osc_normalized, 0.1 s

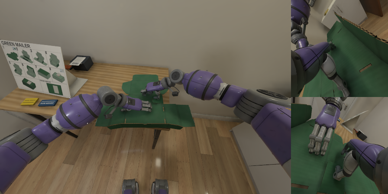R 541 -27 814, 3 17 -99, 17 97 17, 29, tips 16 16 107, 16 77 108, 7 44 75, -10 40 66. L 454 54 797, 26 -1 -97, -1 100 -2, 96, tips 15 37 105, 21 -130 107, 4 -130 108, -13 -131 104. Base. Head 0 52. Camera 161 0 1305, 62 0 -79, 0 -100 0

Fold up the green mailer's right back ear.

[0.000, -0.031, 0.046, -0.001, 0.001, 0.024, 0.38, 0.000, 0.000, 0.000, 0.000, 0.000, 0.000, 0.000, 0.000, 0.000, 0.000, 0.000, 0.000, 0.000, 0.000, 0.000, 0.000, 0.000, 0.000, -1.00, 0.000, 0.000, 0.000, 0.000, 0.000, 0.000, 0.000, 0.000, 0.000, 0.000, 0.000, 0.000, 0.000, 0.000, 0.000, 0.000, 0.000]
